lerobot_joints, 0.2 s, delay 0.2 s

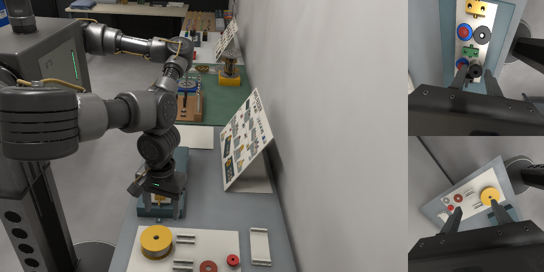R joints 113 41 -119 113 -71 10 -96, 485 -301 1113, 0 0 -100, -97 24 0, 66. L joints 86 4 -111 108 -71 -11 103, 401 45 961, 0 0 -100, -100 0 0, 40. Torso joints 880. Camera 613 -855 1705, -5 84 -54, 100 8 4
{"right_j1.pos": 112.5, "right_j2.pos": 40.8, "right_j3.pos": -119.2, "right_j4.pos": 113.5, "right_j5.pos": -70.6, "right_j6.pos": 10.1, "right_j7.pos": -95.8, "right_grip.pos": 60, "left_j1.pos": 85.6, "left_j2.pos": 4.3, "left_j3.pos": -110.9, "left_j4.pos": 108.3, "left_j5.pos": -71.0, "left_j6.pos": -10.9, "left_j7.pos": 102.7, "left_grip.pos": 36, "t1.pos": 880.4}

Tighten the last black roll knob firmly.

{"right_j1.pos": 112.6, "right_j2.pos": 40.8, "right_j3.pos": -119.2, "right_j4.pos": 113.5, "right_j5.pos": -70.6, "right_j6.pos": 10.1, "right_j7.pos": -95.7, "right_grip.pos": 60, "left_j1.pos": 85.6, "left_j2.pos": 4.3, "left_j3.pos": -110.9, "left_j4.pos": 108.2, "left_j5.pos": -71.0, "left_j6.pos": -10.9, "left_j7.pos": 102.7, "left_grip.pos": 0, "t1.pos": 880.4}
